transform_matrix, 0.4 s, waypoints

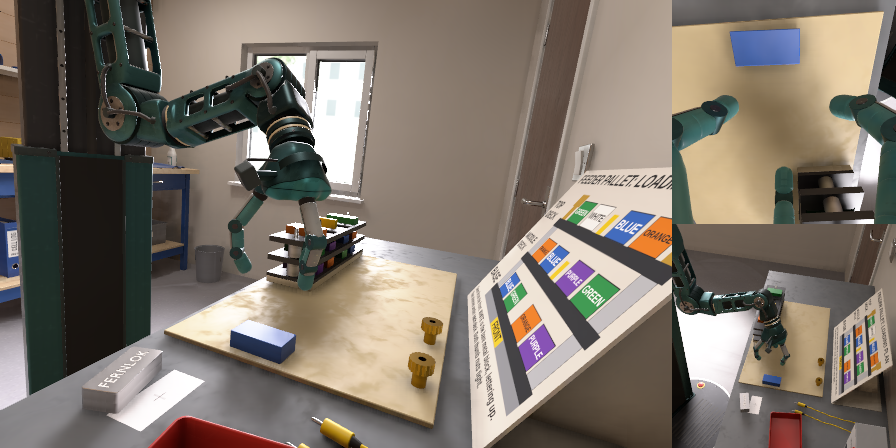R 443 121 93, -1 0 -100, -99 17 1, 88, tips 0 -52 152, 46 26 152, -45 26 153. Base. Camera 799 -158 235, -69 71 -17, 70 71 10
matrix: -0.172 -0.985 -0.007 0.443 -0.985 0.172 0.002 0.121 -0.001 0.007 -1.000 0.093; gripper: 0.088; thumb: 0.000 -0.052 0.152; index: 0.046 0.026 0.152; middle: -0.045 0.026 0.153
base: 0.000 0.000 0.000

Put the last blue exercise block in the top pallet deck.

matrix: -0.180 -0.984 0.001 0.467 -0.984 0.180 0.006 0.086 -0.006 0.000 -1.000 0.077; thumb: 0.000 -0.053 0.152; index: 0.046 0.026 0.153; middle: -0.046 0.026 0.153
